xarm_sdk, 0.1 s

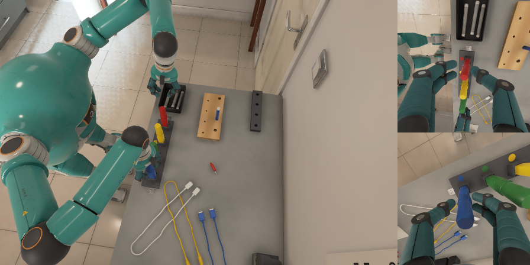R 437 -168 117, 0 0 -100, 31 95 0, 30, tips 0 -24 146, 12 23 146, -12 23 147. L 438 101 199, -12 0 -99, 99 1 -12, 24, tips 0 21 146, 12 -20 146, -12 -21 146. Base. Camera 639 -433 948, -6 46 -89, 99 15 2
right.set_servo_cartesian([436.9, -168.1, 116.5, -179.9, 0.0, 161.6])
right.set_gripper_position(204)
right.move_thumb(0.0, -24.2, 145.6)
right.move_index(11.5, 23.0, 146.4)
right.move_middle(-11.5, 23.3, 146.6)
left.set_servo_cartesian([437.8, 101.3, 198.6, -172.9, -0.1, 90.3])
left.set_gripper_position(165)
left.move_thumb(0.0, 21.1, 145.5)
left.move_index(11.5, -20.4, 146.2)
left.move_middle(-11.5, -20.5, 146.2)
base.move(0.0, 0.0, 0.0)

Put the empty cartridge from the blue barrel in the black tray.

right.set_servo_cartesian([436.6, -167.0, 116.7, -179.9, 0.0, 134.1])
right.set_gripper_position(203)
right.move_thumb(0.0, -23.8, 145.2)
right.move_index(11.5, 22.9, 146.3)
right.move_middle(-11.5, 23.5, 146.5)
left.set_servo_cartesian([437.9, 101.3, 198.4, -172.9, -0.1, 90.4])
left.set_gripper_position(166)
left.move_thumb(0.0, 21.4, 145.6)
left.move_index(11.5, -20.7, 146.0)
left.move_middle(-11.5, -20.4, 146.2)
base.move(0.0, 0.1, 0.0)
